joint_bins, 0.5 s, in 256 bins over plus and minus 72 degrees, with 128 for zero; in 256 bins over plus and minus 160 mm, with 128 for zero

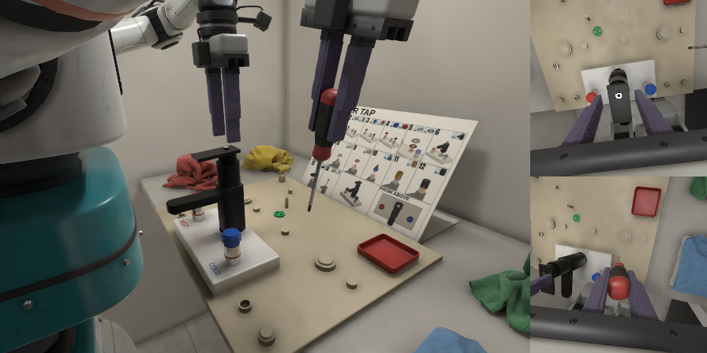R joints 115 42 -91 109 -63 87 -111, 395 -111 303, 0 21 -98, 0 -98 -21, 29. L joints 106 33 -82 120 110 -97 89, 333 99 266, 0 0 -100, 0 -100 0, 58. Torso joints 360. Base. Camera 117 -397 382, 49 79 -36, 85 -53 -2

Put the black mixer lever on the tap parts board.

128 128 128 127 129 129 128 1 128 128 126 131 126 130 130 115 126 128 128 128
